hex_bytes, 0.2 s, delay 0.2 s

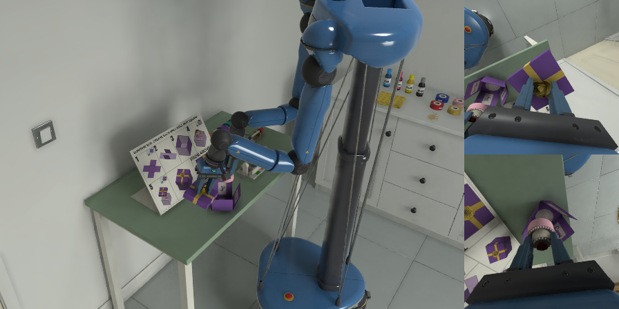R -8 1197 1606, -21 95 -22, 71 0 -71, 36. L -97 1088 1335, -31 95 -3, -88 -30 -37, 32. Base. Camera 1356, 1 57 82, 100 -1 0

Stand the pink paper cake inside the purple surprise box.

7FC803804800800800A46800800800800800800B7C800800800
